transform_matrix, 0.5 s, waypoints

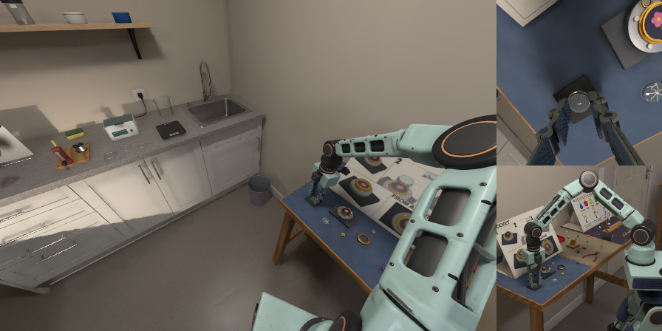R 556 43 31, 0 0 -100, -78 -62 0, 29. Base. Camera -2 165 665, 69 27 -67, 36 -93 0
matrix: 0.621 -0.784 -0.001 0.556 -0.784 -0.621 0.003 0.043 -0.003 -0.001 -1.000 0.031; gripper: 0.029
base: 0.000 0.000 0.000

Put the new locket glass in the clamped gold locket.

matrix: 0.621 -0.784 0.000 0.552 -0.784 -0.621 0.003 0.028 -0.002 -0.002 -1.000 0.074; gripper: 0.023
